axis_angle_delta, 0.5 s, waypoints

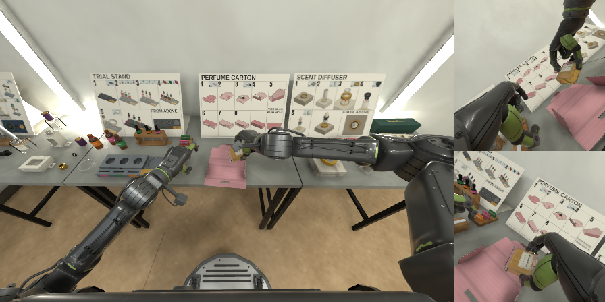R 501 -53 101, 17 23 -96, 96 19 21, 47, tips 14 16 124, 23 78 126, 6 78 126, -10 43 56, -22 42 51. L 468 123 93, 60 -27 -75, -69 31 -66, 38, tips 15 -11 114, 15 -83 115, 6 -43 75, -10 -40 66, -21 -39 60. Base. Camera 101 0 538, 68 0 -74, 0 -100 0

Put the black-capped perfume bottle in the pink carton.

right position: -2.1 4.8 -2.1; rotation: 0.65 0.50 -0.57 20.6; gripper: 3.2; thumb: 0.2 1.7 -0.3; index: -0.1 -0.8 -0.1; middle: -0.1 -0.9 -0.2; ring: 0.0 0.0 -0.1; little: 0.1 -0.1 0.1
left position: 0.0 0.0 0.0; gripper: 3.8; thumb: 0.0 0.0 0.0; middle: 0.0 -0.1 0.0; ring: 0.0 -0.1 0.0; little: 0.0 0.0 0.0
base: 0.0 0.0 0.0
